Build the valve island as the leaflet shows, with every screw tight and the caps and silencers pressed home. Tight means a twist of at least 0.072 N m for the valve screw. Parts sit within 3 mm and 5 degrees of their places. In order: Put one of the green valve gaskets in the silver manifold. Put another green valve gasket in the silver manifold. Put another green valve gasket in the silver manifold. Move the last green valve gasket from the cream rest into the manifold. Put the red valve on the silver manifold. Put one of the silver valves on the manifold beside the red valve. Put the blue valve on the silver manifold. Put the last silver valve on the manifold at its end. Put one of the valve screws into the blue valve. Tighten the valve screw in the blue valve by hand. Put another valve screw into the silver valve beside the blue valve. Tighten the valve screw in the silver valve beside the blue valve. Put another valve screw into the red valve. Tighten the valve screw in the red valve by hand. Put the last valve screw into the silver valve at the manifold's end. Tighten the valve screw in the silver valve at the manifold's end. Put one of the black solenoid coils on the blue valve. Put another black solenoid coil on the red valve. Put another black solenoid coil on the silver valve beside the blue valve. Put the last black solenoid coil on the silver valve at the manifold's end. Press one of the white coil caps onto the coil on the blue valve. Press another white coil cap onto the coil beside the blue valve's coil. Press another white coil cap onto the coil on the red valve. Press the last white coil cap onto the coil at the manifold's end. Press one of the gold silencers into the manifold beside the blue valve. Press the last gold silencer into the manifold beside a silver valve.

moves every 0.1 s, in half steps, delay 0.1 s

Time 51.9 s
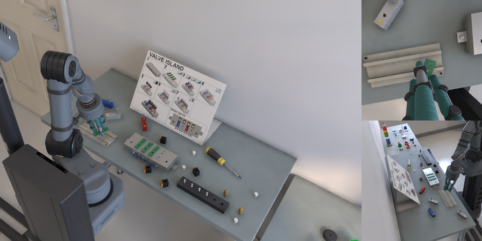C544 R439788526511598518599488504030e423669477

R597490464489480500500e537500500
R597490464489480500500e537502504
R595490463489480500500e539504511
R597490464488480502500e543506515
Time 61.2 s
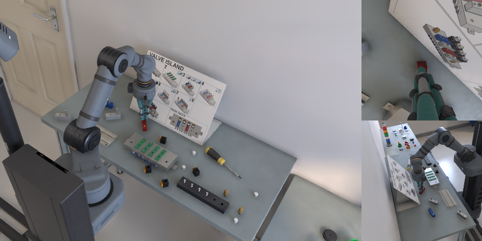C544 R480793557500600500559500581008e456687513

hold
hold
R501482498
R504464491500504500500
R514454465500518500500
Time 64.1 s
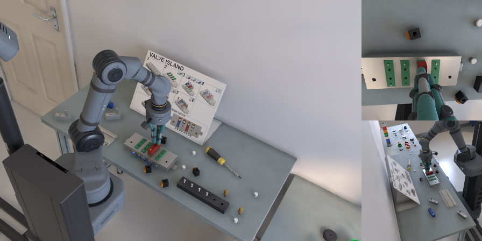C544 R498783510500600500598500518007e458674486

R500506500
hold
hold
R500500500500500500512
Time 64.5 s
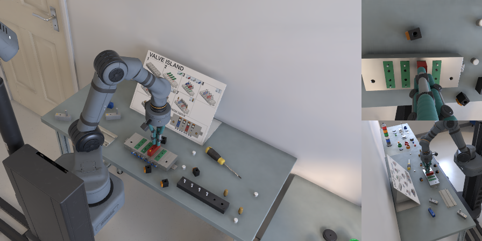C544 R498785510500600500598500518007e458674486

hold
hold
hold
hold
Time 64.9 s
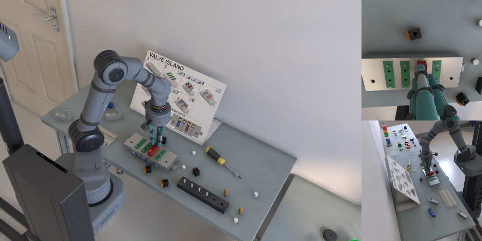C544 R498785510500600500598500518020e458674486

hold
R500480500
R499456502
R494434509500502500500
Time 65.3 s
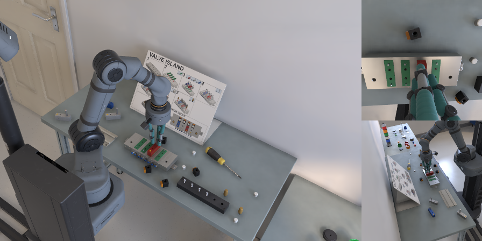C544 R498781510500600500598499518020e458673486

R482424518500506500504
R459446544500518500500
R434480568499532502500
R422502581499538502500e466512530
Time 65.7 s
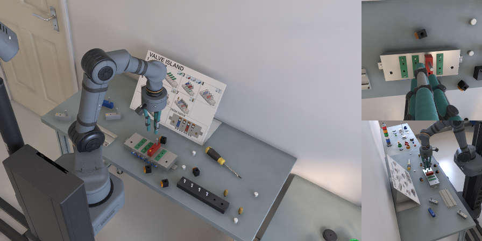C544 R492769517501600501600499508024e450671483

R423510583500538500500
R422514581500540500500
R425514579500540500500
R424514581502540501500
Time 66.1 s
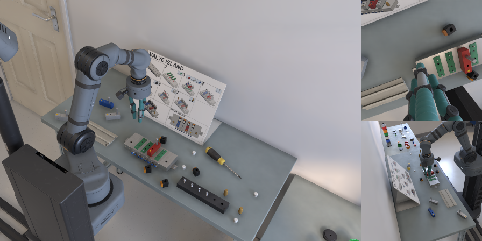C544 R475771535500600499598499479024e443674491

R421512582503538499500
R422514581503538499500
R425518579502538501500
R438526568504532502500
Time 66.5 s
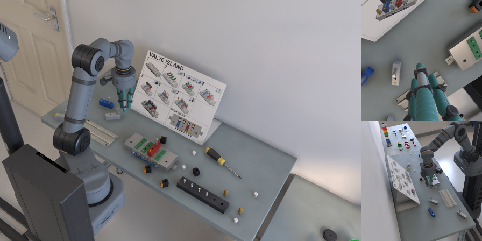C544 R458774552501600499587499451024e438678501

R450532553504524502500
R469530533502514501500
R485526516502506501500
R498516506
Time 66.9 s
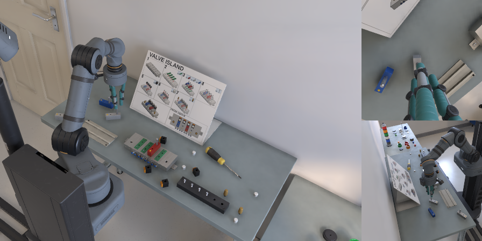C544 R448780562500600499579499438024e434684510

hold
hold
hold
R498510504502494501500
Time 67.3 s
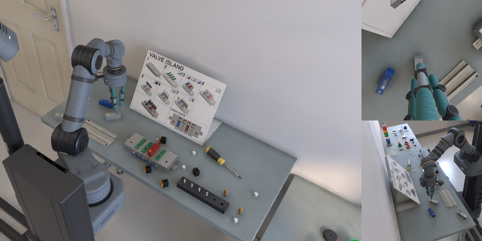C544 R448781563500600500578500438024e434685511

R498520506502488501500
R498528504
R499530502
R500530500
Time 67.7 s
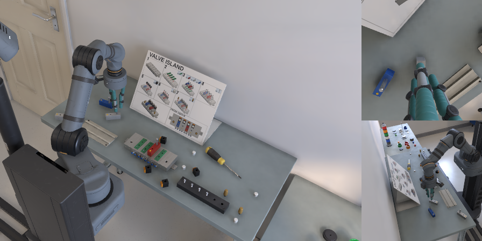C544 R448787563500600500582501442024e434687512

R498528499
R498522499
R500516500e497512503
R500510500
